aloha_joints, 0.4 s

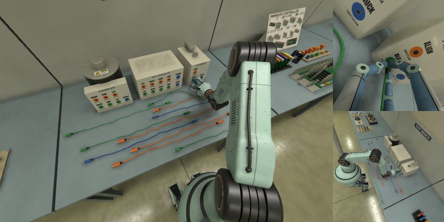R joints 33 52 109 -36 -68 71, 589 -254 51, 97 0 -24, 12 -87 49, 8, tips 0 -11 145, 10 5 145, -12 7 146. Torso joints 280. Base. Head -22 55. Camera 38 183 670, 53 -21 -82, -38 -93 0
[0.580, 0.906, 1.909, -0.630, -1.191, 1.237, 0.06, 0.000, -0.011, 0.145, 0.010, 0.005, 0.145, -0.012, 0.007, 0.146, 0.280, 0.000, 0.000, 0.000, -0.385, 0.961]

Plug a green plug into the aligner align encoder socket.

[0.588, 0.898, 1.929, -0.636, -1.199, 1.232, 0.17, 0.000, -0.022, 0.146, 0.019, 0.010, 0.146, -0.019, 0.011, 0.147, 0.280, 0.000, 0.000, 0.000, -0.385, 0.961]
